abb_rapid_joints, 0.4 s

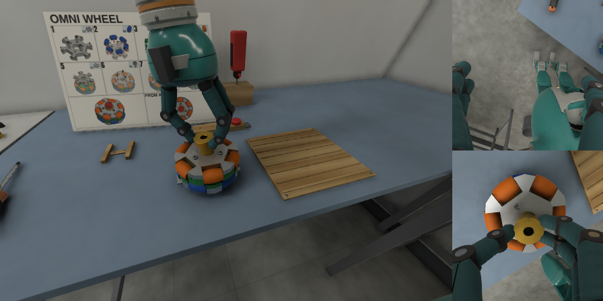R joints 81 62 -78 122 -92 85 48, 345 -184 98, -10 -8 -99, -87 -48 13, 26, tips 0 -22 145, 12 21 146, -12 21 147. L joints 127 79 -78 102 -54 109 -33, 362 239 451, 0 0 -100, 0 -100 0, 126, tips 0 75 145, 12 -74 147, -12 -74 147. Torso joints 483. Base. Head -46 41. Camera 167 -61 247, 53 -54 -65, -71 -70 0
T_ROB_R: MoveAbsJ [81.0,61.9,-77.9,121.8,-91.5,85.3,47.7], vmax, fine, tool0;
T_ROB_R: g_MoveTo 26.2;
T_ROB_R: Set_thumb [0.0,-22.4,145.1];
T_ROB_R: Set_index [11.5,21.0,146.2];
T_ROB_R: Set_middle [-11.5,20.8,146.6];
T_ROB_L: MoveAbsJ [127.3,78.7,-78.5,102.0,-54.0,108.6,-33.3], vmax, fine, tool0;
T_ROB_L: g_MoveTo 126.1;
T_ROB_L: Set_thumb [0.0,75.1,145.4];
T_ROB_L: Set_index [11.5,-74.1,146.5];
T_ROB_L: Set_middle [-11.5,-74.1,146.5];
Set_torso [483.0];
Set_base [0.0,0.0,0.0];
Set_head [-45.5,40.7];

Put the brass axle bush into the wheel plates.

T_ROB_R: MoveAbsJ [77.9,68.0,-76.8,131.0,-100.2,78.5,51.4], vmax, fine, tool0;
T_ROB_R: g_MoveTo 11.1;
T_ROB_R: Set_thumb [0.0,-5.9,139.0];
T_ROB_R: Set_index [11.5,8.1,142.0];
T_ROB_R: Set_middle [-11.5,7.9,141.8];
T_ROB_L: MoveAbsJ [127.3,78.7,-78.5,102.0,-54.0,108.6,-33.4], vmax, fine, tool0;
Set_base [-0.1,0.2,0.0];
Set_head [-45.5,40.6];
